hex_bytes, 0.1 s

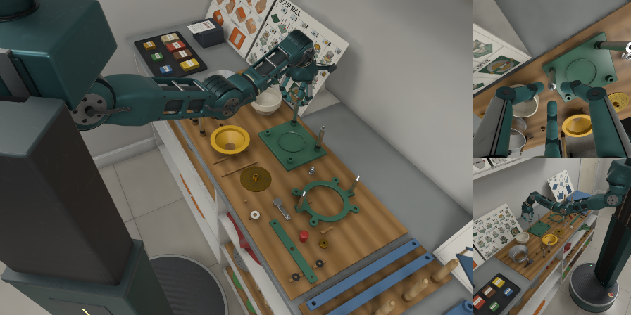R 203 717 881, 0 100 2, -53 2 -85, 33, tips 0 -25 153, 21 12 152, -21 12 152. Base. Camera 864, 0 76 65, 100 0 0

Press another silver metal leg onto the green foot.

7618817E97F78087B7C6E800800800800800800800800800800800800
